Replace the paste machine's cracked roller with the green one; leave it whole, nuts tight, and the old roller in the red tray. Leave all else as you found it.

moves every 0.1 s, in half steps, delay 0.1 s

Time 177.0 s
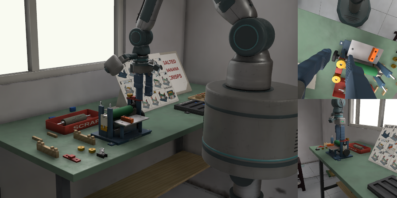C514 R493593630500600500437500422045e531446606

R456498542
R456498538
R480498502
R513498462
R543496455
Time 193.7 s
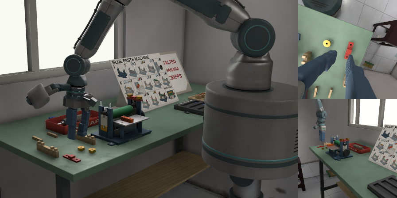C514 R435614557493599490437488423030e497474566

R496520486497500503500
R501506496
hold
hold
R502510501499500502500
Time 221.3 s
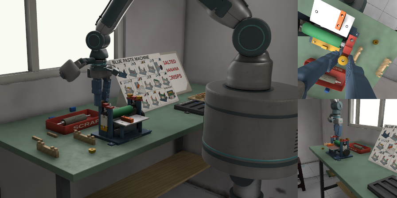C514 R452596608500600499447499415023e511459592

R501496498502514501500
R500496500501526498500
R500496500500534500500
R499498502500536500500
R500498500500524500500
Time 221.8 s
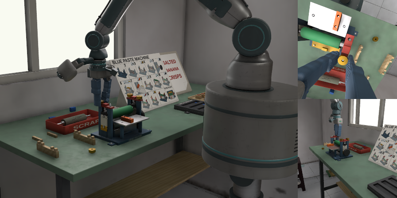C514 R452596609500600500436500423024e511459591

R500498500500512500500
hold
hold
R503498499499502502514
hold
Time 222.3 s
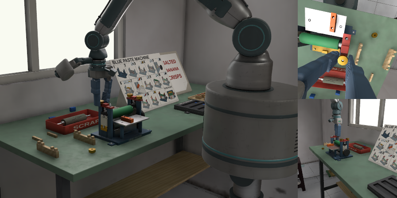C514 R451596609500600500429500430024e511459592

hold
R502496501500502500500
R502492501
R501478498
R500462494
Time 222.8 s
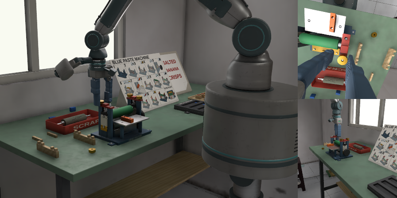C514 R451595608500600500428500431038e511459591

R499456478499498502500
R500462458
R498482432497496503500
R497506415495494503503
R498534406494492504500
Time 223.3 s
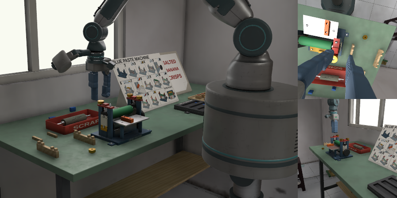C514 R450588598498600499429498429038e514453586

R500556407494492504500
R499574415494494504497
R500584426494494504500
R500590437494494504500
R502590446494494506500
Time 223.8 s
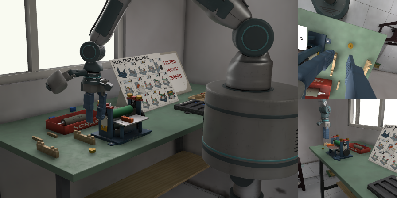C514 R449606576496600495434493425037e506461576

R501574458494494504500
R501552473497496503500
R500526487
R503508497
hold
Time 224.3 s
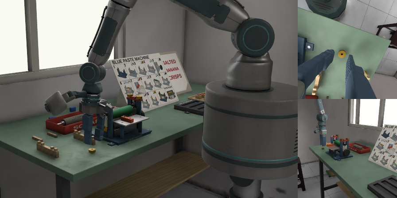C514 R448620568494599492437490423037e498473572

hold
R502510501
R503526499499498502500
R504538499
R504538501
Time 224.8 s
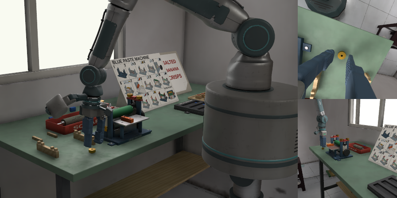C514 R448624568493599492437489423037e497475572

R505530504
R505520504
R505510504
R504504501
R504504501
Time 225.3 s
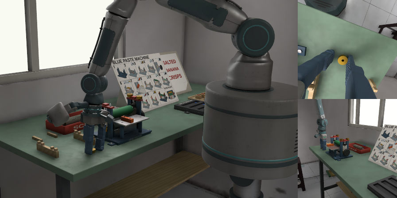C514 R449630568493599492438489423037e495480573

hold
R502504501498500499494
hold
R504504501
hold
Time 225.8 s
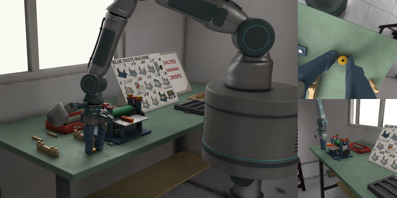C514 R449630569494599492437489423031e494481573

R503502499499500502488
hold
hold
hold
R503498499500500500494
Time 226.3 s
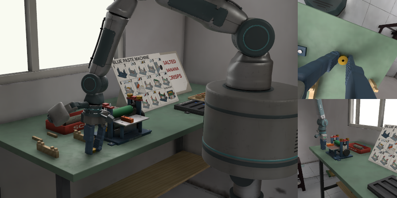C514 R449630569493599491437489423023e494481573

R503486499
R503476499
R502468501
R502476501
R502486501
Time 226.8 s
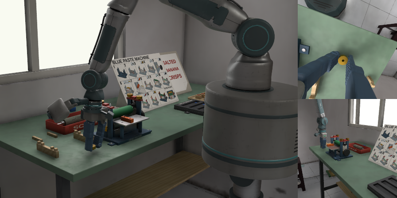C514 R449626568493599491437489423023e496478573

hold
hold
R505478504
R507458511
R511432525
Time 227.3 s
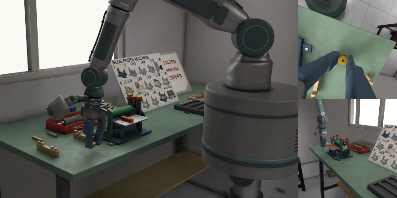C514 R449623569493599491437489423023e497476573

R517418537
R520408547
R524408555
R526410560
R527414562
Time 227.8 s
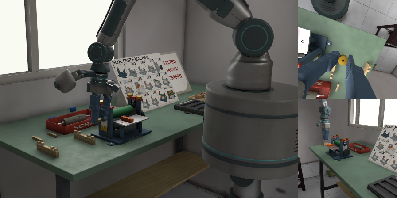C514 R454602580492599491438488423023e508459579

R528422567
R529434569
R527460562
R522486552
R516508535
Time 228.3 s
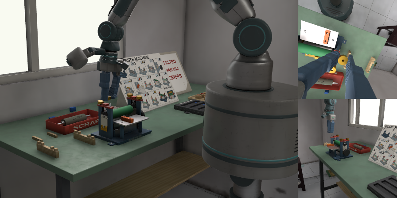C514 R461587596492599491438488423023e520447587

R509518518
R506516506
R504510501
hold
hold
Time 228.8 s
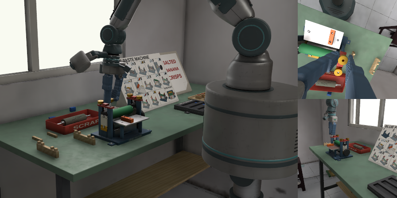C514 R462591600493599491437489423023e520449590

hold
R502498501
R500500500
R500504500
R503504499
R504508499
R504510501
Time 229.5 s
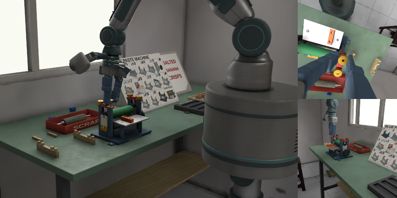C514 R462592600493599491437489423023e519450590

R502510501
R502506501
R502500501502500501500
hold
hold
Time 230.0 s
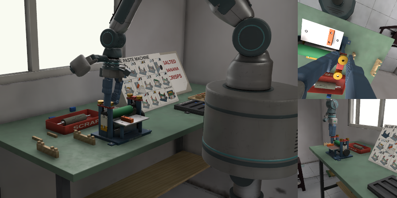C514 R462594600493599492437489423023e517451590

R500500500500500500514
R500500500500500500511
hold
hold
R504494499501500498540
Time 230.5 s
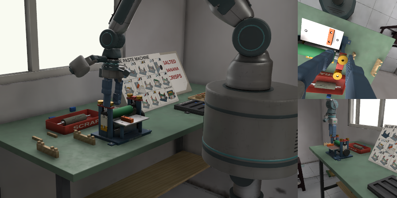C514 R462594600493599492437489423037e517451590

R504490499509500492540
R500484500517498489540
R496488505514484490527
R492494510506468496500
R487498513500460500500
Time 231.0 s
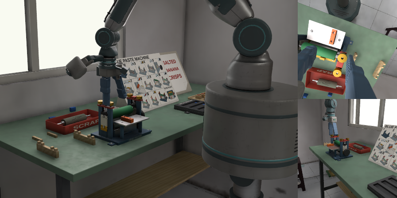C514 R461592600500600500440499420078e516451587

R486496510500460500500
R487496513500460500500
R492498516500460500500
R499498516500460500500
R503498516500460500500
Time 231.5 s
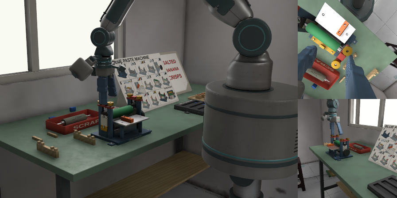C514 R457592603500600500473500404078e515453588

R506496515500458500500
R508498513500460500500
R515498511500460500500
R521498513500462500500
R527498513500476500500
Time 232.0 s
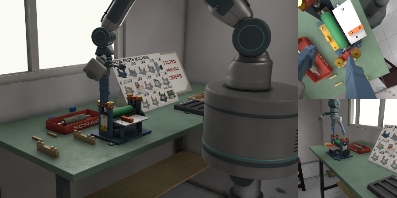C514 R458592606500600500510500400078e515453590

R528496512
R534496505
R536496500
R537496491499500497500
R535496484
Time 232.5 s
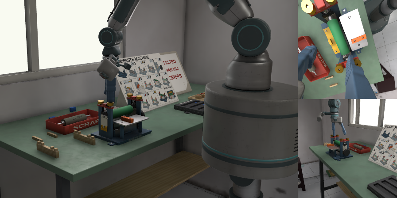C514 R464592609499600500520500402078e518451592

R526496479
R522498474
R511498468
R501496466
R490496473
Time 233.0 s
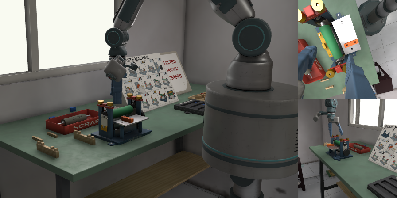C514 R471592604500600500521500402078e520448589

R477498480
R470498488
R467498493
R470496494
R470496496
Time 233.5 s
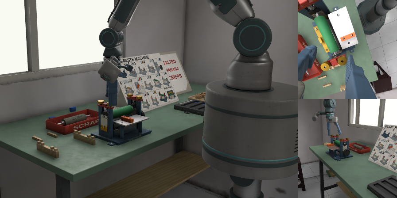C514 R466592599501600500521499402078e518450587

R470498500
R471498505
R475496519
R484496528
R497496533
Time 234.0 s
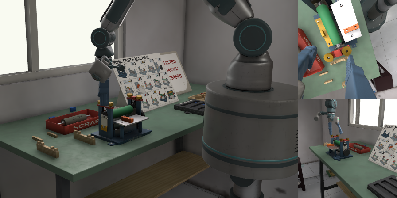C514 R458592599501600499520499402078e515453587

R507496530
R516498527
R524498523
R530498519
R531496515500504500500
